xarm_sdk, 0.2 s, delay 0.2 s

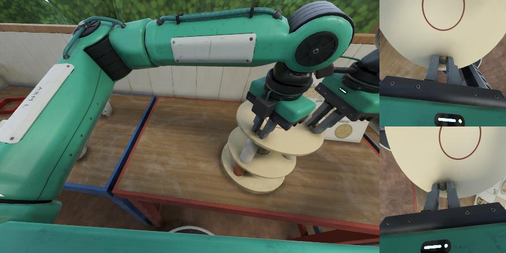R 406 -312 1079, 2 7 -100, 99 13 3, 16. L 381 -163 1079, 6 -5 -100, -87 -49 -3, 16. Base. Camera 135 1 1346, 68 4 -73, 6 -100 0
right.set_servo_cartesian([405.6, -311.7, 1079.0, 178.5, -3.8, 97.7])
right.set_gripper_position(121)
left.set_servo_cartesian([381.1, -163.4, 1078.8, -178.3, -4.1, -60.7])
left.set_gripper_position(121)
base.move(0.0, 0.0, 0.0)

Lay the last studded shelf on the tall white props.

right.set_servo_cartesian([406.1, -310.6, 1073.7, 178.0, -4.4, 97.7])
right.set_gripper_position(0)
left.set_servo_cartesian([381.0, -164.0, 1073.7, -178.0, -4.4, -60.9])
left.set_gripper_position(3)
base.move(0.0, 0.2, 0.0)
